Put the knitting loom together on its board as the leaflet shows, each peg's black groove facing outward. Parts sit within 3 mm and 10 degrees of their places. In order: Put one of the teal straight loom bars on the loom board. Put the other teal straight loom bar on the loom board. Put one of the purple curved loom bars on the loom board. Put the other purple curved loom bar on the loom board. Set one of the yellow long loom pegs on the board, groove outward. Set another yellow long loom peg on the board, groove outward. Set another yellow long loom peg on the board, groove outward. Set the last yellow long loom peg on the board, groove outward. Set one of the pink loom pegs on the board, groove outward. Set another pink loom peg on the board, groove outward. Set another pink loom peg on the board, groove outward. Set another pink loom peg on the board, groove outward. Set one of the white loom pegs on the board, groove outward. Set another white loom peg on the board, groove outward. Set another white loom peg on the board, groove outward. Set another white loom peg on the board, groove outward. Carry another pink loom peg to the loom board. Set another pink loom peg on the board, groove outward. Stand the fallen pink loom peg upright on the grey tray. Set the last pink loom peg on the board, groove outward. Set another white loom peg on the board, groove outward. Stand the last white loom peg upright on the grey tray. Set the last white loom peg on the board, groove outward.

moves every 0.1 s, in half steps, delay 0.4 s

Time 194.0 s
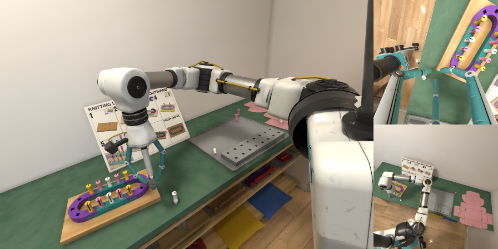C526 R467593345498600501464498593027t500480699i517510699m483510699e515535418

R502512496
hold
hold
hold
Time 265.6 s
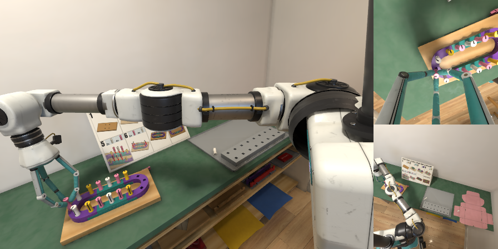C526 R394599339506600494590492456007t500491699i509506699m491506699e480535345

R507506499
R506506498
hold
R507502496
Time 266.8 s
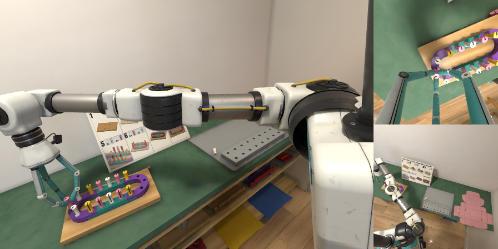C526 R395599339506600494590492456007t500491699i509506699m491506699e480536348

R507504496
R506504498i485494494m513494495
R507504499
R507504499
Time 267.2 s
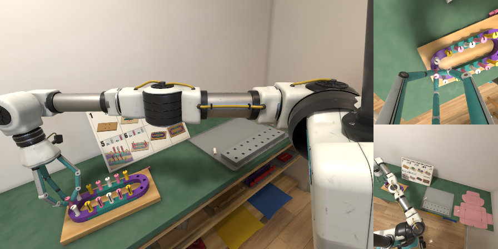C526 R395599340506600494590492456007t500491699i509506699m491506699e480536352

R507504499
R506504498
R506504498
R506504498
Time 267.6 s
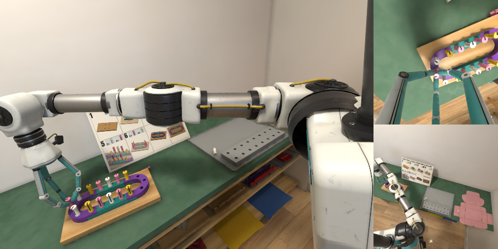C526 R395600340506600494590492456007t500491699i509506699m491506699e480536354

R507504499
R507504499
R509504498
R507504496
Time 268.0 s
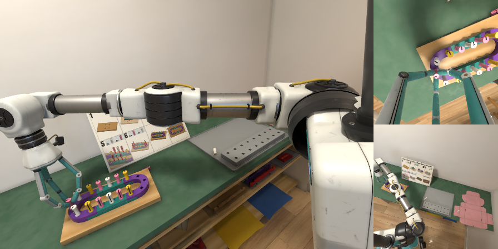C526 R395601340506600494590492456007t500491699i509506699m491506699e480537354

R507504496501500502500
R506504498
R506506498
hold
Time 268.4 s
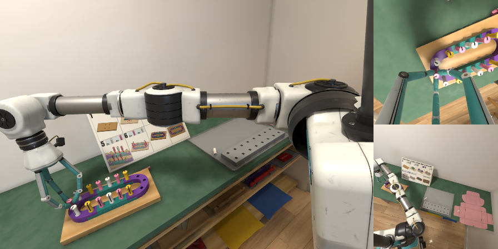C526 R396602340506600494590492456007t500491699i508506699m491506699e480537355

R504504499501500502500
R504504499
Ri487494494m514496495
R503502497501500502500
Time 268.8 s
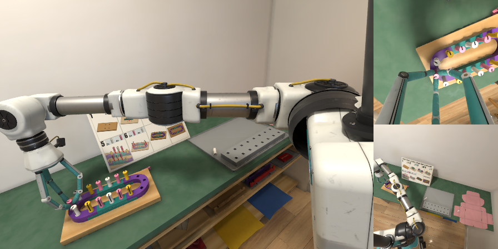C526 R396602339505600495590493456007t500491699i508506698m491506699e480538357

R503498497500500500500
R504498499
hold
hold
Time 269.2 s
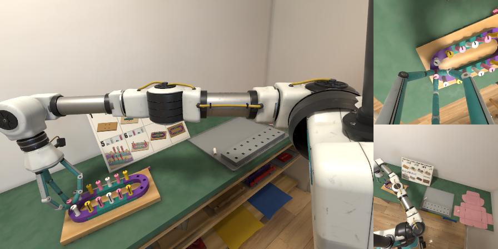C526 R396602339505600495590494456007t500490699i508505698m491506699e481538358

hold
Rt500505498i490495496m511497496
Rt500502500i496498499m504499499
Rt500499500i501500500m499500500
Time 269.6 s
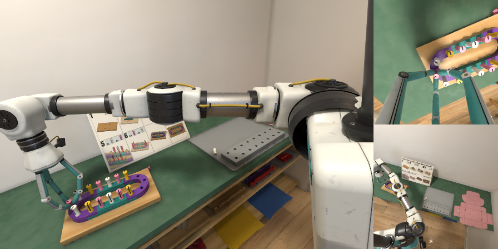C526 R396602339505600495590494456007t500491699i508506698m491506699e481538358

Rt500499500i501501500m499501500
Rt500498500i501501500m499501500
Rt500498500i502501500m498501500
Rt500496500i503502500m497502500
Rt500496500
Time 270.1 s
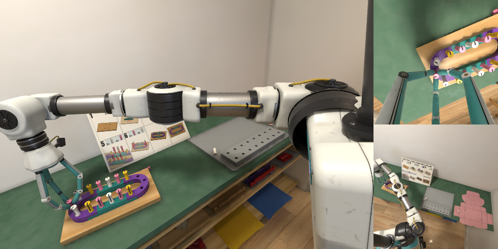C526 R396602340505600495590494456010t500489699i509506699m489506699e481538358

Rt500496500i502501500m498501500
Ri502500501
R503496497i502500501m499500500
R504476499
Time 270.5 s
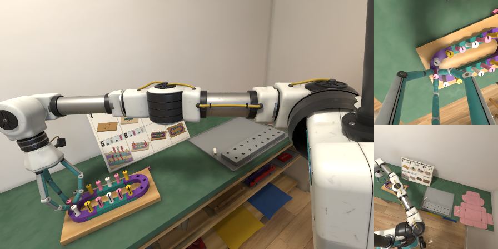C526 R396602340505600495590494456016t500486699i512508699m487508699e481538359

R508452501500502500500
R524434519503514500500
R548434541504530499500t500499500i502501500m499501500
R570450571504550499500t500493500i506504500m494504500
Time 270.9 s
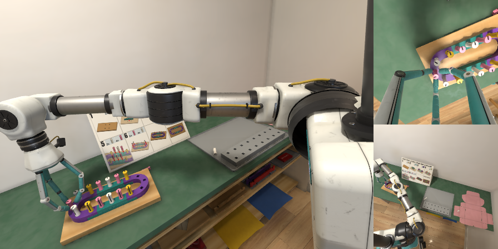C526 R396601340505600495590493456021t500483699i515508699m485508699e481537358

R593472595506564498500t500488500i511506500m489506500
R606488607506574498500t500484500i514508500m486508500
R611496610506578498500t500483500i515509500m485509500
R611498610506578498500t500485500i513508500m487508500
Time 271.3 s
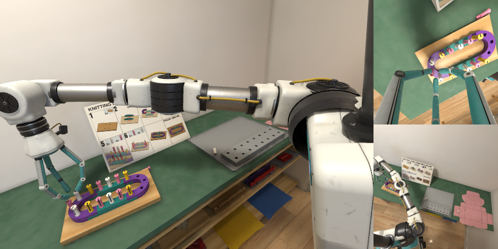C526 R401591346504600497582495443026t500481699i517510700m483510699e484532372

R608500610506578498500t500491500
R607508609507578496500m496502500
R606520607506578498500
R589546590506566498500
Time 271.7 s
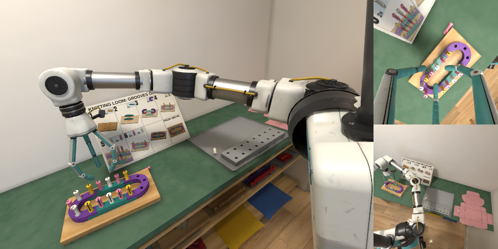C526 R420589365503600499549498413067t500459699i534520700m466520699e499533401

R567574567504548499500
R539586537503528497500
R518582516
R505554503
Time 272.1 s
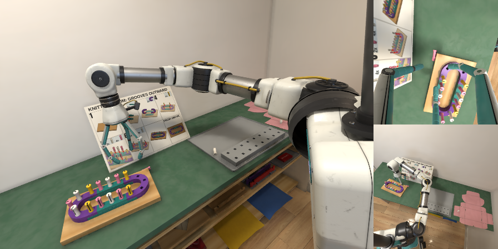C526 R438593384503600501506501400075t500456699i538522700m462522699e516536419

hold
hold
hold
hold
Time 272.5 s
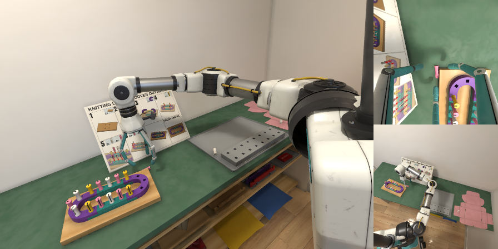C526 R443607389504600502493502400075t500456699i538522700m462522699e521543424

hold
R500498497
R499498498
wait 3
R499510496
R499524496
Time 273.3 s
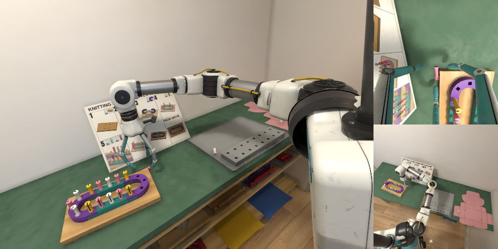C526 R442608389504600502493502400075t500456699i538522700m462522699e521543423

R499532496
R500528497
R506520498
R511514501
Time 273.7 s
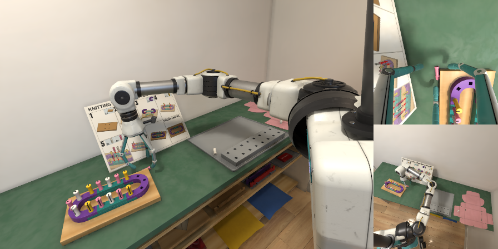C526 R442610389504600502494502400075t500456699i538522700m462522699e521544423

R518506506
R522500508
R526498509
R526498509
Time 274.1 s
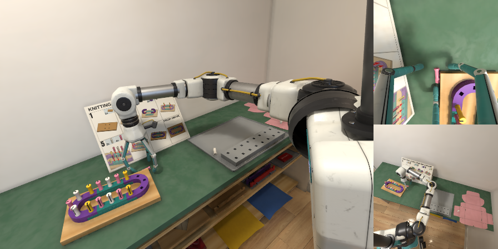C526 R443614389504600502493502400075t500456699i538522700m462522699e521546424

R523498509
R521496509
R511494504
R500492500
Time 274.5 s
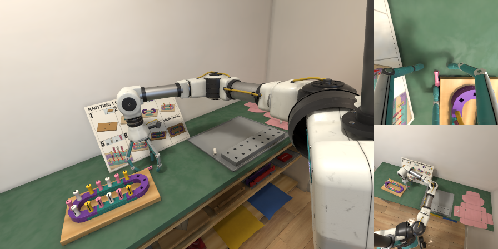C526 R447615391504600502493502400075t500456699i538522700m462522699e525547426

R495492497
R495494497
hold
hold
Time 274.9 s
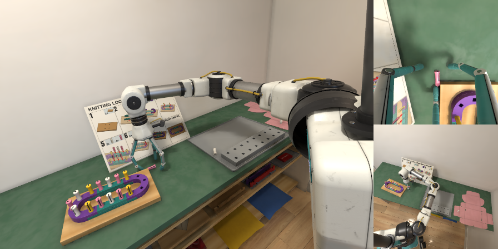C526 R449614392504600502493502400075t500456699i538522700m462522699e527547428

hold
R497486500501514502500
R494474502500532503500t500503500i498498500m502499500
R487462506501560504500t500508500i493496500m507496500
R482462510501582504500t500512500i490494500m510494500
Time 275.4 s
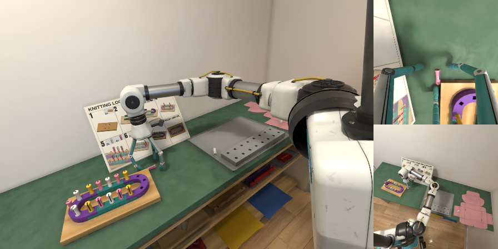C526 R448614392504600502493502400075t500456699i538522700m462522699e526546427

R478462511500594506500t500512500i489494500m510494500
R476466509500596506500t500512500i489494500m510494500
R481476508500580506500t500512500i489494500m510494500
R487490506500558503500t500510500i491495500m510494500
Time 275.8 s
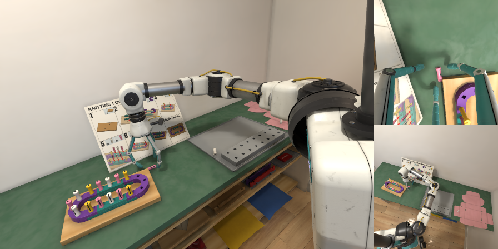C526 R447610393503600502471502404065t500461699i534519700m466520700e526545427

R494498502500532503500t500504499i494497498m506497498
Rt500501500i499499500m501499500
R500496497500504500500t500501500i498499500m501499500
R500496497t500506499i494496499m506496499
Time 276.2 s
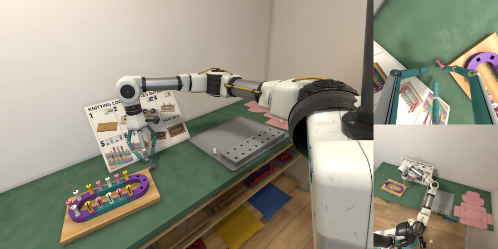C526 R443605395500600500426501432034t500478699i520512700m479512700e525543426

Rt500499500i501500500m500501500
Rt500503499i496497499m504498499
R505500496t500498501i503502501m498501501
R524508488500510500500
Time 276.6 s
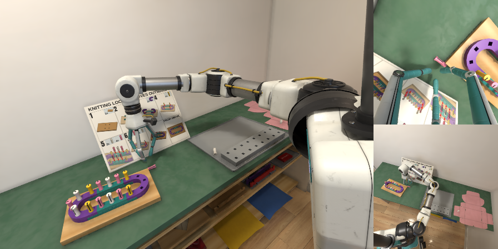C526 R442605396500600500420500440027t500480699i517510699m482510699e525543426

R543520480500520500500m498501501
R552532478500524500500e536514522
R544542481500520500500
R527544488500512500500
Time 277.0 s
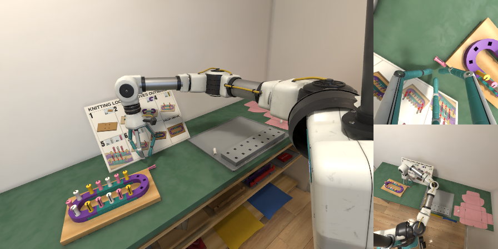C526 R442605396500600500420500440020t500483699i514508699m486508699e526544427

R512538493
R505524496
hold
hold
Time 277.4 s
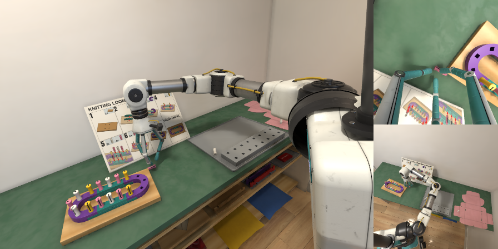C526 R450611393500600500413500450023t500482699i516509699m484509699e531546430

Rt500502500i498499500m502499500
Rt500505500i496498500m504498500
hold
Rt500505500i496498500m504498500
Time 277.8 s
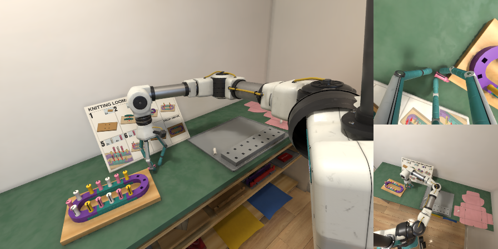C526 R451616392500600500412500452023t500482699i516509699m484509699e531548430

Rt500504500i496498500m504498500
Ri496498500
Rt500502499i495497498m505497498
Rt500506498i491495496m510495496
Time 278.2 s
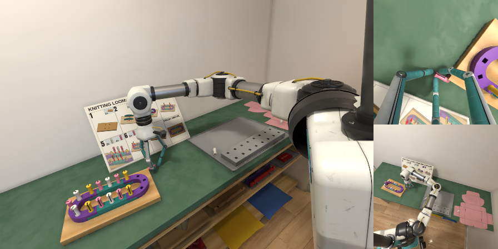C526 R451616392500600500412500452016t500486699i513508699m488507699e531548430

Rt500505498i490495496
Rt500505498
hold
Rt500504498m510496496
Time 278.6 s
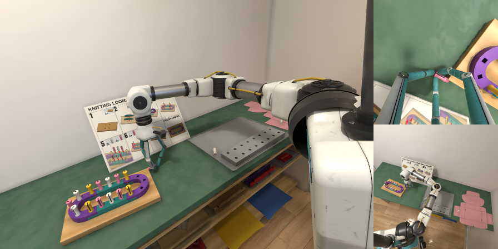C526 R451616392500600500412500452009t500491699i511505699m489505699e531548430

hold
hold
R504490502
R508480506
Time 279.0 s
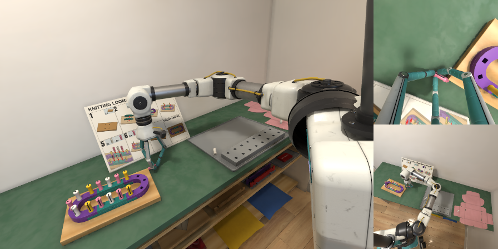C526 R451616392500600500412500452008t500492698i510505699m490505699e531548430

R508458506
R509436505500498500500
R528412505497482503500
R556404511494462508500
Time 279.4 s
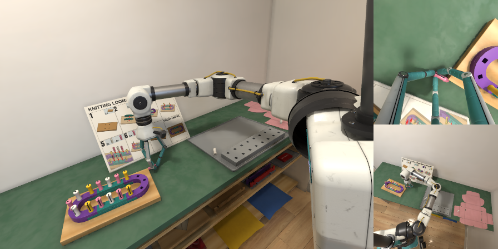C526 R451615393500600500412500452008t500492698i510505699m490504699e532547430

R598422520489434515500
R627450529485414520500
R646478534485400526500
R652490534486396530500
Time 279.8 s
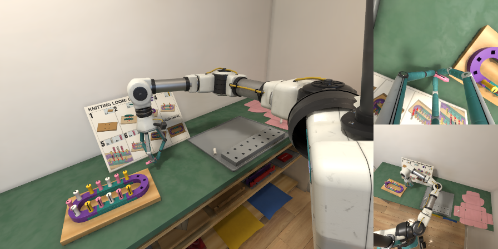C526 R454604394499600499415499447008t500492698i510505699m490504699e537543432

R650496533490396535500
R649496531494398536500
R649498531498400541500
R649498531500400544500
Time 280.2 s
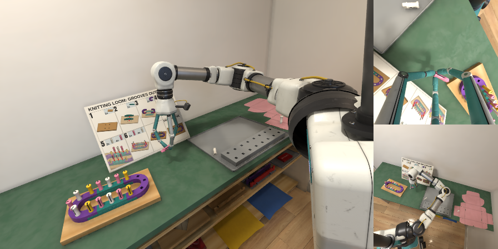C526 R475596399489599488453484413008t500492698i510505699m490504699e568546440

R646498531503404547500
R641498531504408549500e691464405
R638498530507412552500t500503499i490497496m510497496e671472393
R638498530509414558500e653492384
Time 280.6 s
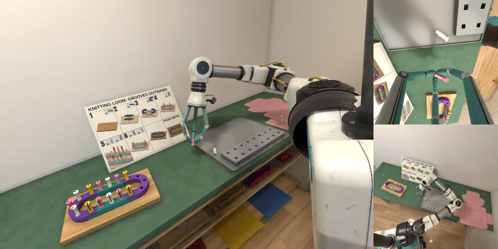C526 R497595403479595476508477403008t500492698i510505699m490504699e597547438

R644500531513414562500e634504380
R645502530518416568500e619522377
R647502528523422574500m510497497e602540375
R645502527526428580500e586560378
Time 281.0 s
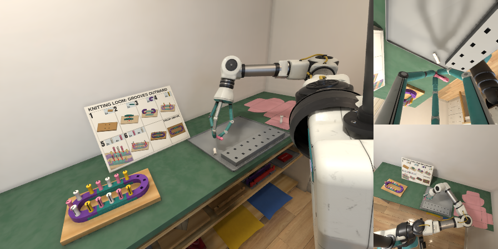C526 R524595409468587462568493427008t500492698i510505699m490504699e638541418

R639504522530438585500e570580378
R629508520535450588500e551596384
R610510510535468588500e537610383
R588512502531486586500e521620385
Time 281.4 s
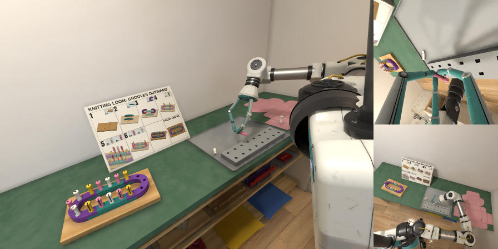C526 R549595414455575452589533468008t500492698i510505699m490504699e658547395

R559512492522502576500e512596396
R532512489514512564500e512560412
R518510485509516555500e519484432
R514512486507518552500e527422454
